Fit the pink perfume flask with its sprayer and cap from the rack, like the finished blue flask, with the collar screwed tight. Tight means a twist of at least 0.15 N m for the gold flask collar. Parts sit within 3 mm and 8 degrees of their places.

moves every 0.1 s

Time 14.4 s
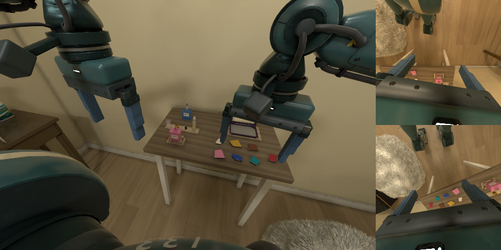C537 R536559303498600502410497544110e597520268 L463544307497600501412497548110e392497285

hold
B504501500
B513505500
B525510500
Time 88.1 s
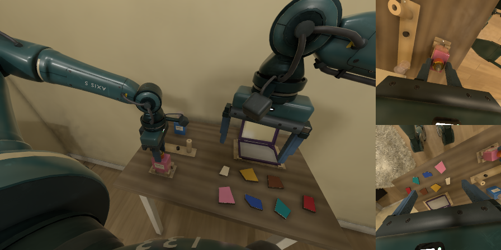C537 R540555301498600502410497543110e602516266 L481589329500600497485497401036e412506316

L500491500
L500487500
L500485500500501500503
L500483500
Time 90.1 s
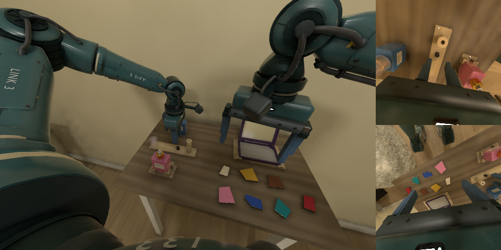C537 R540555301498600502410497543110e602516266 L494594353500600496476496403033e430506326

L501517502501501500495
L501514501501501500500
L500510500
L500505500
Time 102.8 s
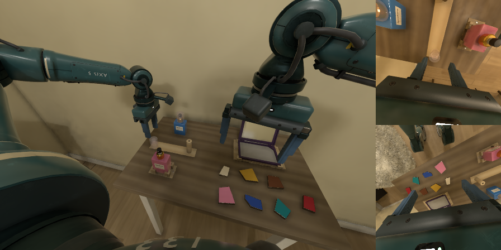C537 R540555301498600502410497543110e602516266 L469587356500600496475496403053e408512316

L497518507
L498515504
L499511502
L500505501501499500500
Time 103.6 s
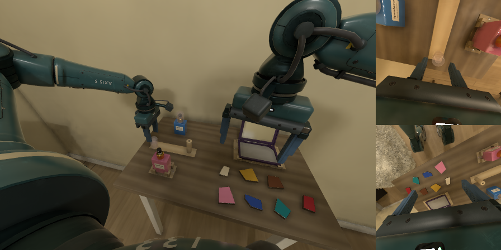C537 R540555301498600502410497543110e602516266 L468594359500600497475497403053e409513318

L501512500
L501514500500500500493
L501515500
L500515500
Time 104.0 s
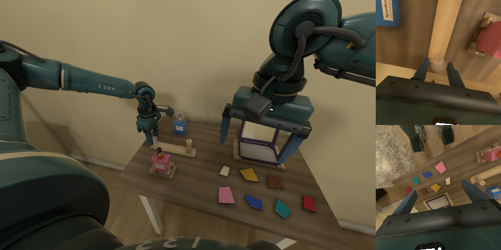C537 R540555301498600502410497543110e602516266 L468600359500600497475497403044e410515319

L500512500
L500508500
L500504500
L500501500500500500503
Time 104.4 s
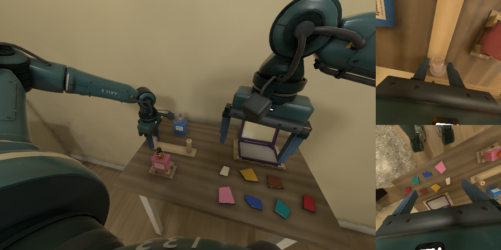C537 R540555301498600502410497543110e602516266 L468604359500600497475497403044e411516321

L500500500
L500500500500500500496
hold
hold
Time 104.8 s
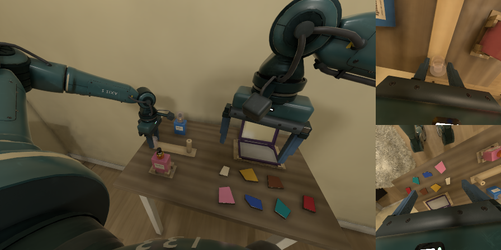C537 R540555301498600502410497543110e602516266 L468604359500600497475497403043e411516321

L500500500500500500493
hold
L500500500500500500493
hold
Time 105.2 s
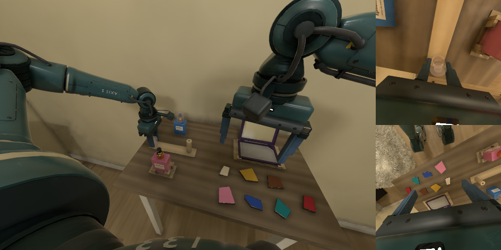C537 R540555301498600502410497543110e602516266 L468604359500600497475497403035e411516321

hold
hold
L500496500500500500493
L500491500500500500504
L499486500
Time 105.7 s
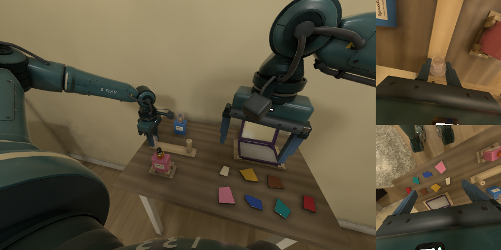C537 R540555301498600502410497543110e602516266 L468602359500600497475497403034e411515320

L499483499
L500479498
L501475497
L502473496
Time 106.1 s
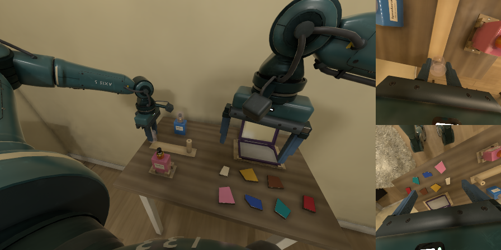C537 R540555301497600502410497543110e602516266 L468593358500600497475497403034e409513317

L503473494
L504475491
L505477488e495497494
L506480486
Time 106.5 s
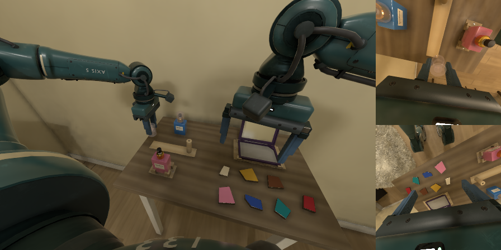C537 R540555301497600502410497543110e602516266 L470581354500600497475497403034e407510314

L507482483
L509483479
L510485477
L510489476
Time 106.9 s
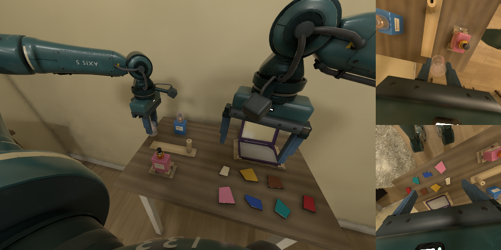C537 R540555301498600502410497543110e602516266 L474574345500600497475497403034e406508312

L510493476
L511497477
L511499477
L510501479
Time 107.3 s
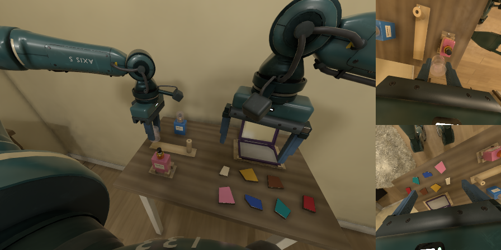C537 R540555301498600502410497543110e602516266 L478572335500600497475497403034e407505311

L509502483
L507503487
L505503491
L502502495
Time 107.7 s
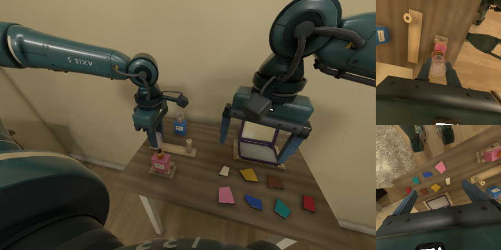C537 R540555301498600502410497543110e602516266 L481573329500600497475497403034e409503311

hold
hold
hold
L501502500
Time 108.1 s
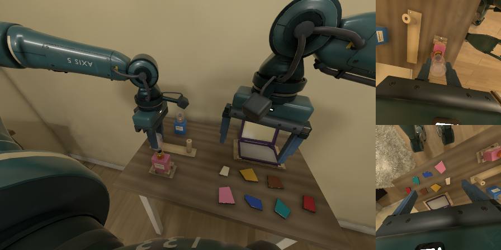C537 R540555301498600502410497543110e602516266 L481573328500600497475497403034e409503311

L501504500
L501507500
L501510501
L500511501
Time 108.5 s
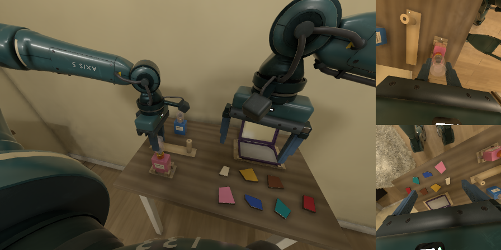C537 R540555301498600502410497543110e602516266 L482577329500600497475497403034e410503312

L500511500
L500509500
L500505500
L500502500
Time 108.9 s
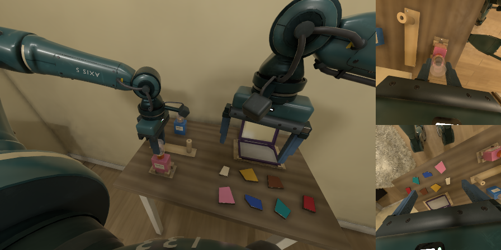C537 R540555301498600502410497543110e602516266 L482580329500600497475497403034e410504313

L500501500
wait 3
L500501499
L500503499
L500504500
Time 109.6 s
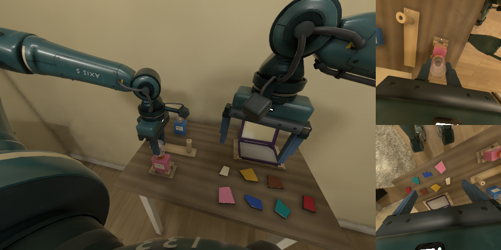C537 R540555301498600502410497543110e602516266 L482581328500600497475497403034e410504313

L500503501
L500503500
L499504500
L499504500
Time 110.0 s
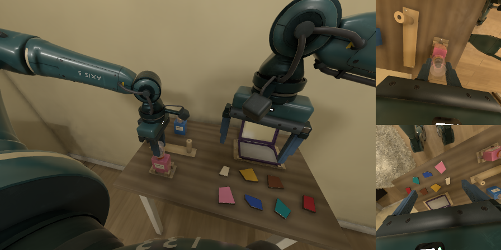C537 R540555301498600502410497543110e602516266 L482582329500600497475497403034e411504314

L500504500
L500504500
L500504500
L500503500
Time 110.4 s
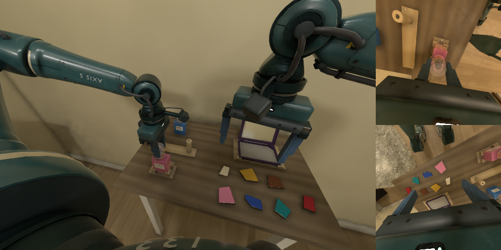C537 R540555301498600502410497543110e602516266 L482584328500600497475497403034e411504314

L500503500
L500503500
L500503500
L500502500
L500500500
